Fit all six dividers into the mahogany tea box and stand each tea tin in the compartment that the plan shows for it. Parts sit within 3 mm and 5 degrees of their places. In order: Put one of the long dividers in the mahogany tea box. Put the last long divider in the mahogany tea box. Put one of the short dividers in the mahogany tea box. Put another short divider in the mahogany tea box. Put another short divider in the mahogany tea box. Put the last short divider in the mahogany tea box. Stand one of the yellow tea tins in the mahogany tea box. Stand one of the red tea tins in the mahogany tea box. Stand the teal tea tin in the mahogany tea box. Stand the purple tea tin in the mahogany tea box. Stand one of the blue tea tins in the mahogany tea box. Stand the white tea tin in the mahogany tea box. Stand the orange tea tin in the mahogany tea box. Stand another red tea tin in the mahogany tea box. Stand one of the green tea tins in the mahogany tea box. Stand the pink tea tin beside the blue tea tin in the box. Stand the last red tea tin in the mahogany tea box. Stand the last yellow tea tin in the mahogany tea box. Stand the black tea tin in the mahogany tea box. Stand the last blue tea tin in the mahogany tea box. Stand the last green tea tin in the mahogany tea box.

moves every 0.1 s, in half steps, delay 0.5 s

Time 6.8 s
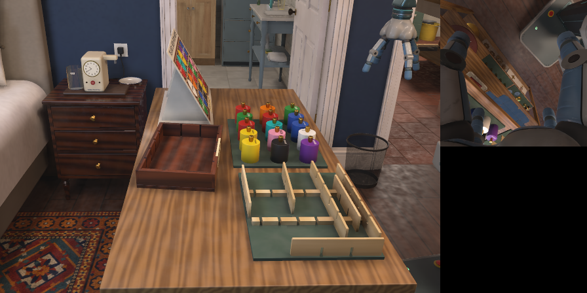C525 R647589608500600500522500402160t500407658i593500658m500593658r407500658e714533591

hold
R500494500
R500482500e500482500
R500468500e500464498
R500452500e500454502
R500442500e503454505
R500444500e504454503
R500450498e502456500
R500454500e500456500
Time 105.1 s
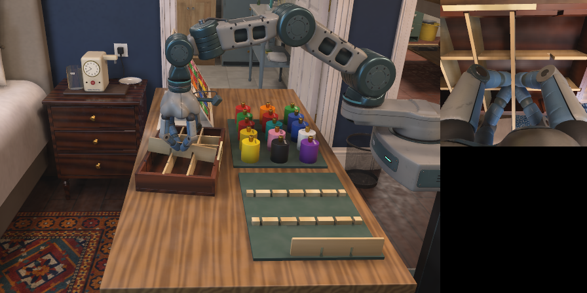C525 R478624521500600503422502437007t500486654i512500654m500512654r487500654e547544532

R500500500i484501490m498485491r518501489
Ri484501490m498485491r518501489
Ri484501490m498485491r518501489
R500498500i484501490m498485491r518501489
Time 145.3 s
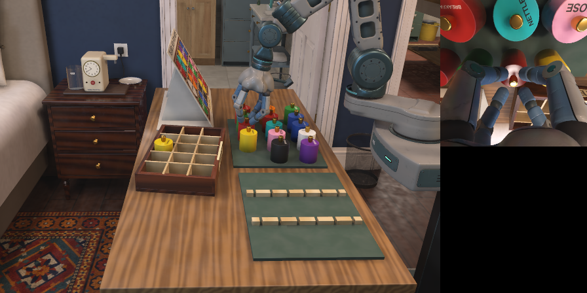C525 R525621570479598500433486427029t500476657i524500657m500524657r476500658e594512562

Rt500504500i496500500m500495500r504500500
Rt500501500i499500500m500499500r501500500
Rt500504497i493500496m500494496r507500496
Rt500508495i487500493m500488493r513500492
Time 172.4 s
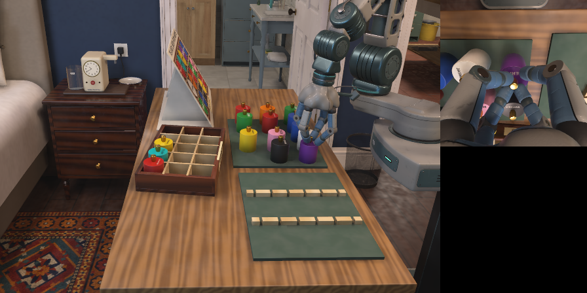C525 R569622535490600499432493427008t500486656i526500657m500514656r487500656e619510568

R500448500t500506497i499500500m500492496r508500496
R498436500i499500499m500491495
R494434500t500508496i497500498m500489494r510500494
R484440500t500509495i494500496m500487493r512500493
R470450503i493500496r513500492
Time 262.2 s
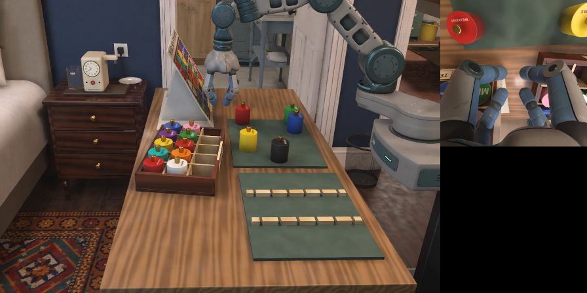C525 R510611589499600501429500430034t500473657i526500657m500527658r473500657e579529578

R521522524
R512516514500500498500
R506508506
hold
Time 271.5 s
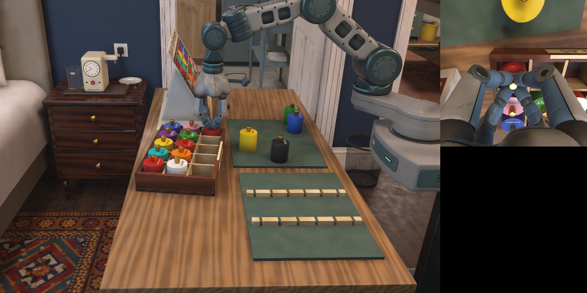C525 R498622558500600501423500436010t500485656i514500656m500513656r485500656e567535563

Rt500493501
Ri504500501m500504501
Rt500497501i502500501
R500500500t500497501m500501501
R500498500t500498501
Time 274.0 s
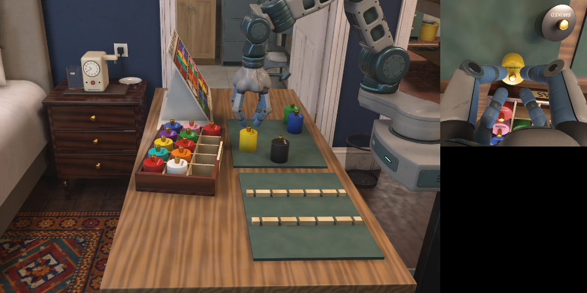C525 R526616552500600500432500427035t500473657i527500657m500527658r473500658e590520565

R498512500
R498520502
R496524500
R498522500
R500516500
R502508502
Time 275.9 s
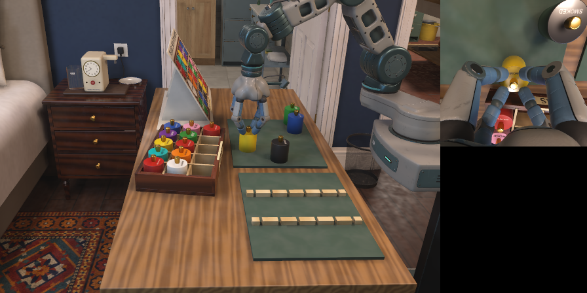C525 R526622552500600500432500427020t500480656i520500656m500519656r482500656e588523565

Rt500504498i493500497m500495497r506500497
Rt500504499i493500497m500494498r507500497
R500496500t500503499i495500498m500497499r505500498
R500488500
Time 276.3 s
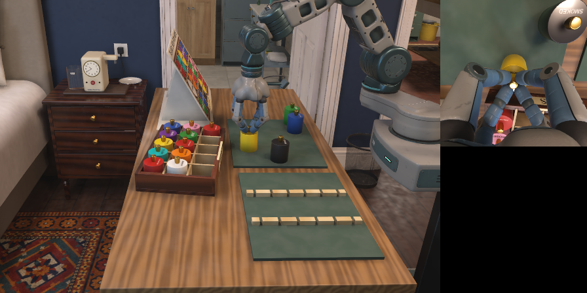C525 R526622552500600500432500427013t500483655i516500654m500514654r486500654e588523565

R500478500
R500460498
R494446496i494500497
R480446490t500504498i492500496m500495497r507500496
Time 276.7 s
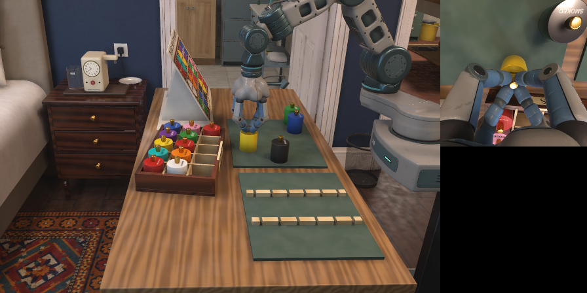C525 R526622552500600500432500427010t500484655i516500654m500512653r487500654e588523565

R462456483500504500500t500506497i490500495m500493496r509500495
R441472473502508500500m500492496r510500495
R429486468502512500500i490500494
R421496464502514502500
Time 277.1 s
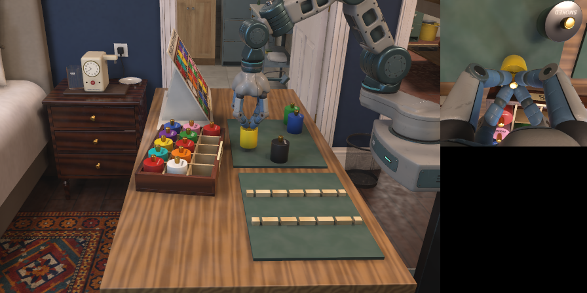C525 R525616552500600500432500427010t500484655i516500654m500513654r487500654e590521565

R425500470502514502500
R436504482502510502500i490500495
R448506493
R462506501
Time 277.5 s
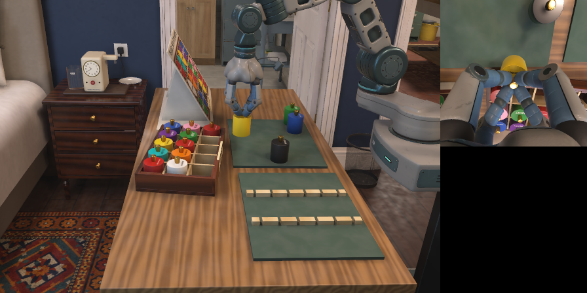C525 R516608548500600500429500430009t500484655i515500654m500512653r488500654e582523561

R474504503
hold
hold
R500498500500500502500
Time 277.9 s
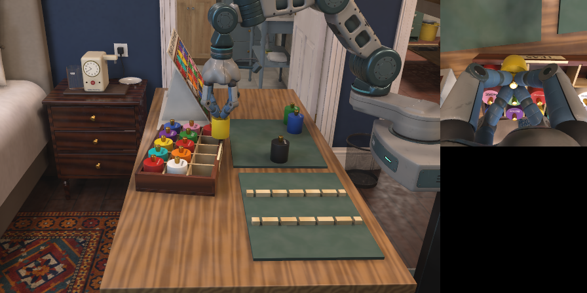C525 R501608542500600502423501436009t500484655i515500654m500512653r488500654e569529555

hold
hold
hold
hold
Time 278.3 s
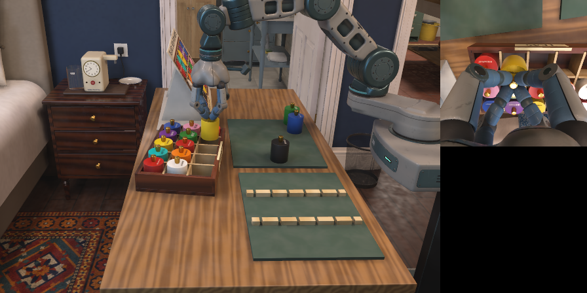C525 R496609543500600502423501436009t500484655i515500654m500512653r488500654e567531555

hold
hold
R500498500
hold
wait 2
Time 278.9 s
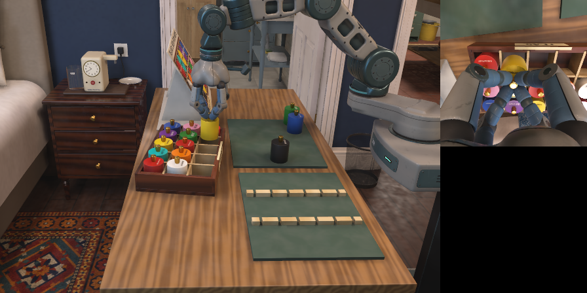C525 R496608543499600502423500436009t500484655i515500654m500512653r488500654e567531555

R500502500
R500504498502500500500
R500508498
R500510498
R502512500r510499494
R502512500r510499494
R500512500r510499494
R500510500i490499495r509499495
R500510502i490499495r509499495e496512502
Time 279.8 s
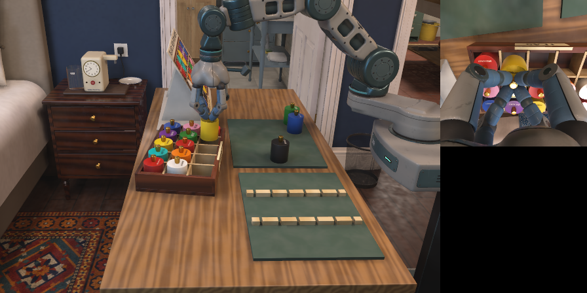C525 R496610542499600503423501436009t500484655i515500654m500512653r488500654e567531554

R500510500i490499494r509499495
R500510500i490499494
R500510500500500500500i490499494
R502510502i490499495r509499495
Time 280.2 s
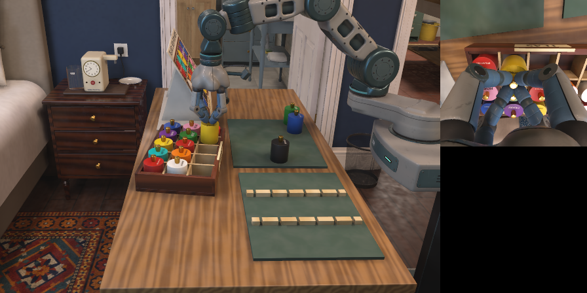C525 R496612542499600503423501436009t500484655i515500654m500512653r488500654e566532554

R500510502i490499495r509499495
R500510500i490499495r509499495
R500512498i490499495r509499495
R500512498i490499495m501493496r509499495
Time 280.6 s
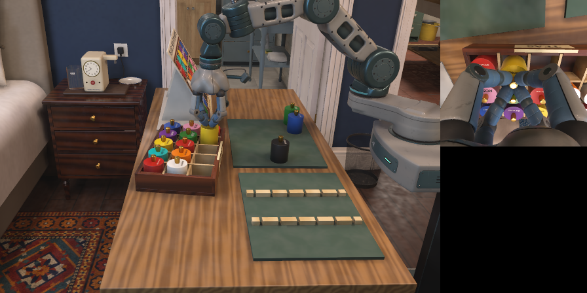C525 R496615542499600503423501436009t500484655i515500654m500512653r488500654e566534554

R500510500i490499494m501493496r509499494
R500508500i490499494m501493496r509499494
R500510500i490499494m501493496r509499494
R500510500i490499495m501493496r509499495
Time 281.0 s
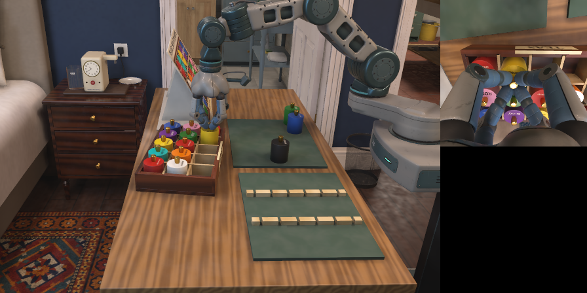C525 R496617543499600503423501436009t500484655i515500654m500512653r488500654e565534554

R500510500i490499495m501493496r509499495
R502510500i490499495m501493496r509499495
Ri490499495m501493496r509499495
hold
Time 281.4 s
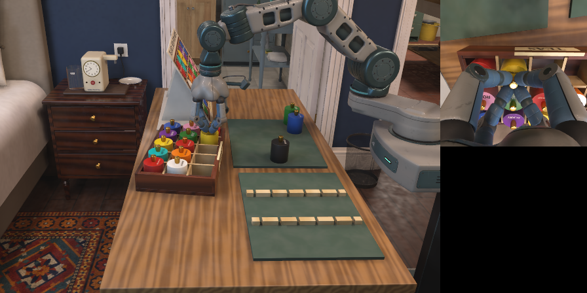C525 R496620543499600503423501436009t500484655i515500654m500512653r488500653e565535554

Ri490499495m501493496r509499495
Ri490499494m501493496r509499495
Rt500504498i493499496m501495497r507499497
Rt500501499i498500499m500499499r502500499
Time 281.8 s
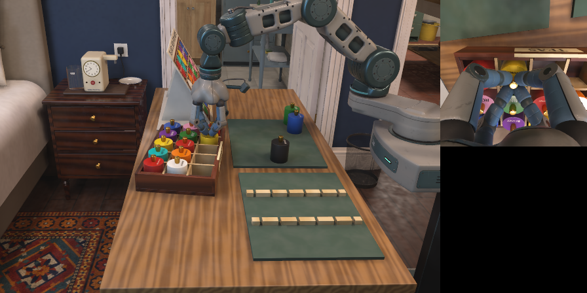C525 R496622543499600503423501436009t500484655i515500654m500512653r488500653e565536554

Rt500499500i501500500m500501500r499500500
Rt500497500i503500500m500503500r497500500
Rt500495500i505500500m500505500r495500500
Rm500504500
Rt500498500i502500500
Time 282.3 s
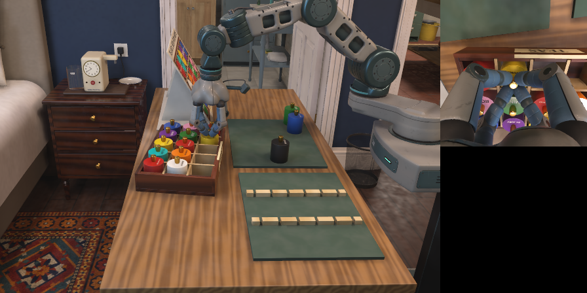C525 R497622543499600503423501436010t500484655i516500654m500512653r487500654e565536554

Rt500497501i504500501m500506502r494500501
Rt500496502i505500502m500508503r493500502
Rt500495502i506500503m500508503r493500503
R500498500m500506502r495500502
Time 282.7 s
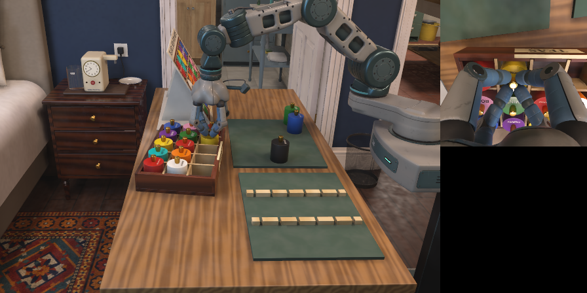C525 R496622543499600503423501436017t500480655i519500654m500516653r484500654e565536554

R500496500t500498501r496500502
R500492500i502500501m500502501r498500501
R500488500
R500482500r499500500
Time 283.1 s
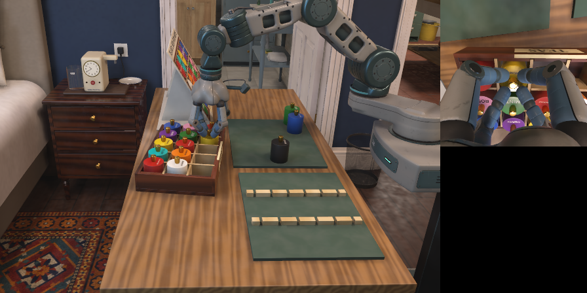C525 R497622543499600503423501436027t500476656i523500655m500522655r478500655e565536554

R502472498
R510466496
R532466493500498498500
R556472493500496498500
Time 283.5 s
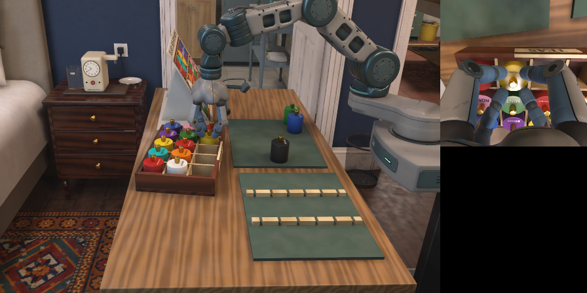C525 R496620543499600503423501436034t500473657i526500657m500526657r474500657e565535554

R574482490498494500500
R586490490498494500500
R592496490498494498500
R592498488498494498500
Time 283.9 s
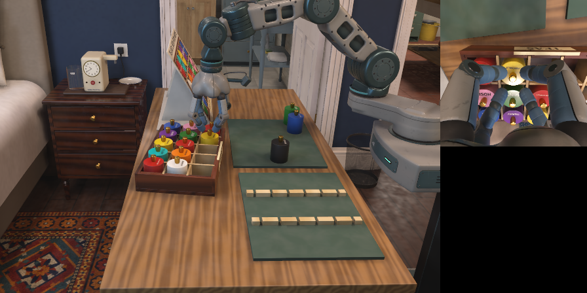C525 R499614542499600503423501436035t500473657i527500657m500527657r473500657e569531555

R592500488498494498500
R592500490498492496500
R588502490500492496500
R580504488500494498500
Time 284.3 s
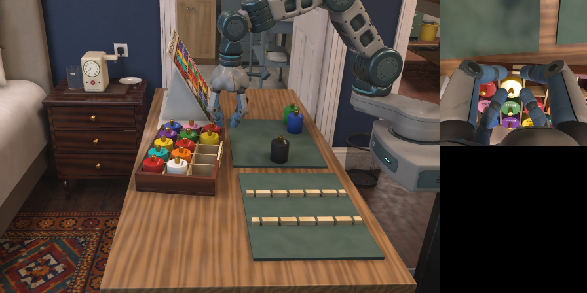C525 R514611540499600502426500433035t500473657i527500657m500527657r473500657e583523558

R564512490498496498500
R546518493
R528520495
R518516496
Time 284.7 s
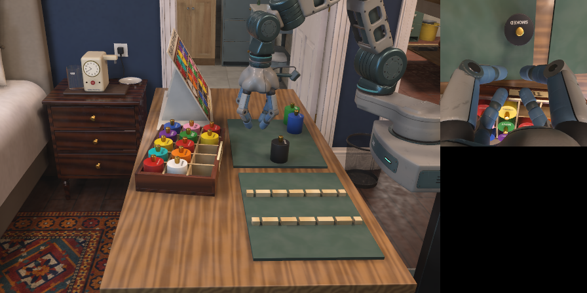C525 R534611537499600501429500429035t500473657i527500657m500527657r473500657e598517561

R508508498
hold
hold
R498508500500498500500
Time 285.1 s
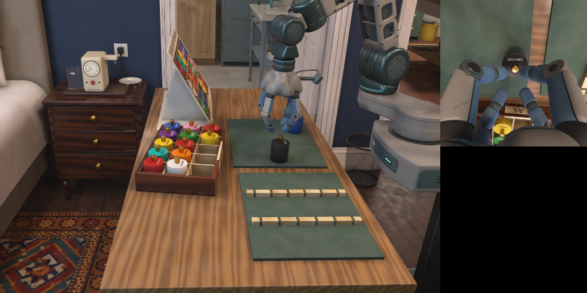C525 R546614535500600500431500428035t500473657i527500657m500527657r473500657e604515563

R498514500
R498520500
R498524500
R500522500
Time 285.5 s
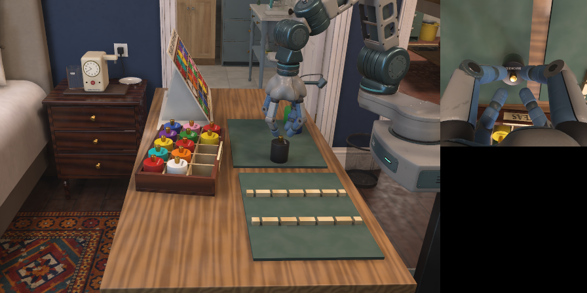C525 R548616535500600500431500428035t500473657i527500657m500527657r473500657e604515562

R500516500
hold
R500502500
hold
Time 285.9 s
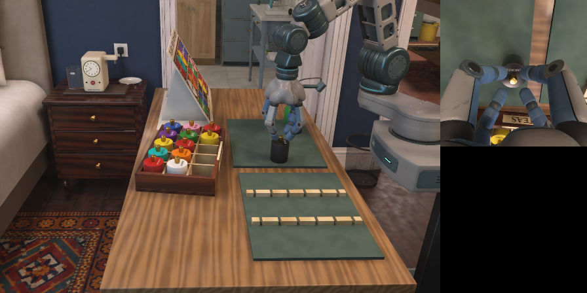C525 R547620535500600500432500427035t500473657i527500657m500527657r473500657e602516561

Rt500505500i495500500m500495500r504500500
hold
Rt500505500r504500500e502506504
Rt500499500i496500500m500499500r504500500
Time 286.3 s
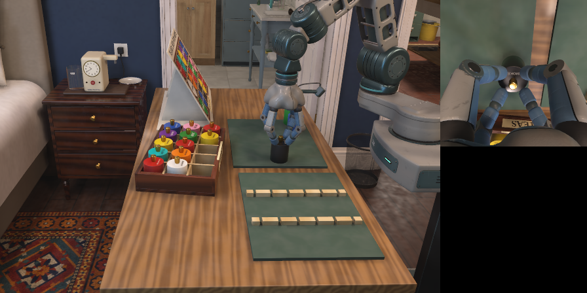C525 R548622535500600500432500427035t500473657i527500657m500527657r473500657e601516561

Rt500502499i497500499m500497499r502500499
Rt500506498i492500497m500491497r508500497
Rt500507497i492500496m500490496r508500496
Rt500506498i492500496m500491496r508500497
Rt500505498i493500497m500493497r507500497
Rt500497502i503500502m500503502r496500502
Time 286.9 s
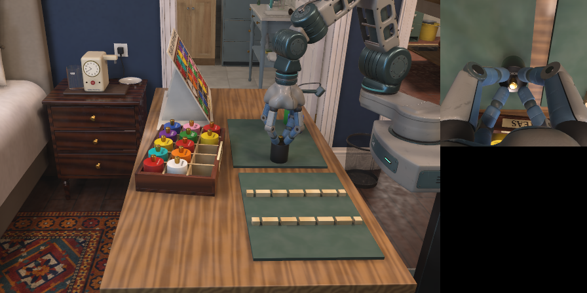C525 R548622535500600500432500427027t500477657i521500657m500523657r478500657e602517561

Rt500501500i497500499m500497499r502500499
Rt500505498i490500495m500490495r509500496
Rt500507496i488500493m500488493r512500494
Rt500507496i488500494m500488494r512500494
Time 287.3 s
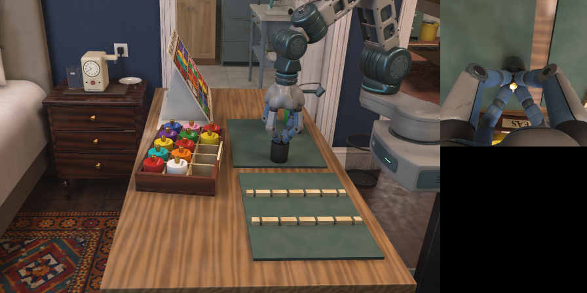C525 R548622535500600500432500427012t500484655i514500654m500514654r484500654e602517561

hold
hold
Rt500506497
hold
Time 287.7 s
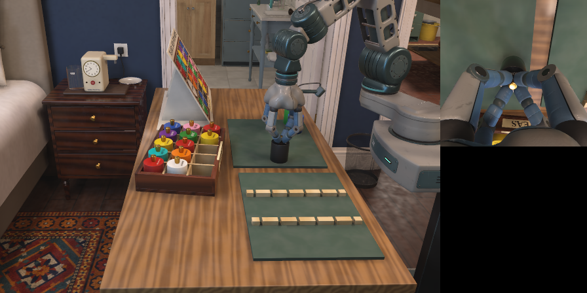C525 R548622535500600500432500427009t500485655i513500654m500513654r485500654e602517561

hold
R500492500
R500484500
R500468500
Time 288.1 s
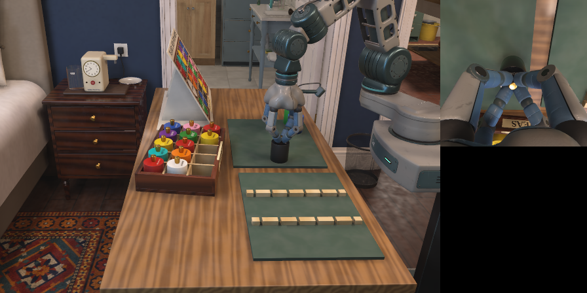C525 R548622535500600500432500427009t500485655i513500654m500513654r485500654e602517561

R496454500
R488446498
R476448495
R456464489500502500500
R438478488500506500500
R428492486500506500500
